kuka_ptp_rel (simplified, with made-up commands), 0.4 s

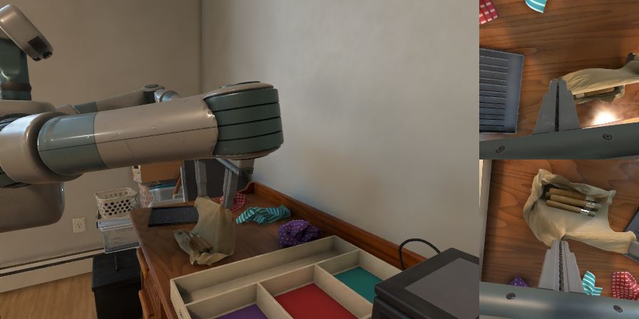R joints 104 49 -98 115 -75 79 62, 540 -199 148, -2 20 -98, -3 98 20, 2. L joints 108 16 -103 107 105 -67 87, 527 -45 141, 0 -18 -98, 0 -98 18, 2. Torso joints 582. Base. Camera 158 -876 423, 52 84 -18, 85 -52 2

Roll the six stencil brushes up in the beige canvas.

R: PTP_REL {A1 -0.06, A2 -0.08, A3 0.01, A4 -0.01, A5 -0.05, A6 -0.04, A7 0.07}
R: GRIP(1.2)
L: GRIP(0.9)
